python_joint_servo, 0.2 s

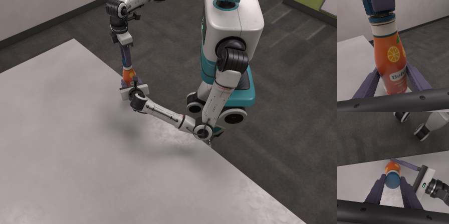R joints 96 -8 -79 58 -90 102 -146, 490 78 237, 0 0 -100, -53 85 0, 40. L joints 12 24 -11 102 79 -68 124, 494 71 90, 32 -85 -41, -94 -35 0, 66. Torso joints 330. Camera 254 897 996, 3 -57 -82, -100 -5 0
right.servo_j([1.682, -0.132, -1.371, 1.006, -1.572, 1.787, -2.551])
right.gripper.move(0.040)
left.servo_j([0.214, 0.411, -0.196, 1.781, 1.382, -1.181, 2.170])
left.gripper.move(0.066)
torso.move(0.330)

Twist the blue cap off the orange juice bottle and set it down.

right.servo_j([1.685, -0.128, -1.375, 1.017, -1.570, 1.784, -2.889])
right.gripper.move(0.031)
left.servo_j([0.224, 0.411, -0.195, 1.764, 1.409, -1.195, 2.141])
left.gripper.move(0.057)
